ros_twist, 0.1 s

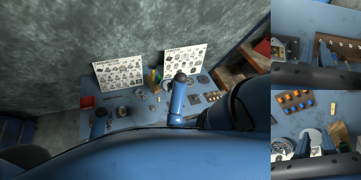R 410 -369 182, 12 -9 -99, 13 99 -8, 30. L 304 159 66, 0 0 -100, -1 100 0, 19. Base. Camera 91 -12 931, 45 -9 -89, -20 -98 0

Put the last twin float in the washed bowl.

right_twist: {linear: {x: 0.009, y: 0.125, z: -0.195}, angular: {x: 0.18, y: 0.22, z: -0.19}}
right_gripper: {position: 0.030}
left_twist: {linear: {x: -0.036, y: 0.052, z: 0.002}, angular: {x: 0.00, y: 0.00, z: 0.00}}
left_gripper: {position: 0.019}
cmd_vel: {linear: {x: 0.000, y: 0.000}, angular: {z: 0.00}}
